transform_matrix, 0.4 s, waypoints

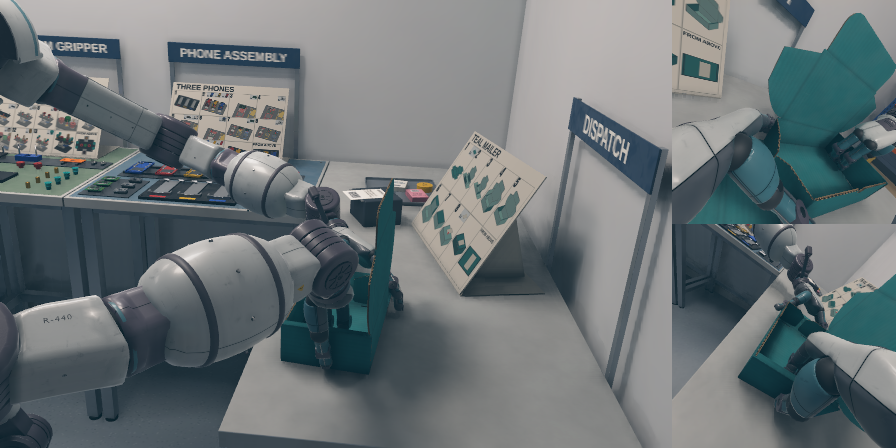R 725 -103 878, 5 -2 -100, 25 97 -1, 11, tips 21 40 153, 29 71 153, 6 72 153. L 761 107 881, -25 -83 -50, -96 29 1, 119, tips 31 24 147, 32 -161 136, 6 -165 146. Base. Camera 705 -994 1447, 2 93 -36, 100 -1 4
right matrix: -0.966 0.255 0.047 0.725 0.254 0.967 -0.018 -0.103 -0.050 -0.005 -0.999 0.878; gripper: 0.011; thumb: 0.021 0.040 0.153; index: 0.029 0.071 0.153; middle: 0.006 0.072 0.153
left matrix: -0.134 -0.958 -0.252 0.761 -0.480 0.285 -0.830 0.107 0.867 0.010 -0.498 0.881; gripper: 0.119; thumb: 0.031 0.024 0.147; index: 0.032 -0.161 0.136; middle: 0.006 -0.165 0.146
base: 0.000 0.000 0.000

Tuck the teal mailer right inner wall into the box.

right matrix: -0.966 0.254 0.047 0.726 0.254 0.967 -0.016 -0.098 -0.049 -0.003 -0.999 0.878; gripper: 0.020; thumb: 0.021 0.037 0.152; index: 0.029 0.081 0.154; middle: 0.006 0.081 0.154
left matrix: -0.131 -0.954 -0.269 0.759 -0.483 0.298 -0.823 0.103 0.866 0.022 -0.500 0.880; thumb: 0.034 0.016 0.151; index: 0.032 -0.154 0.142; middle: 0.006 -0.165 0.145
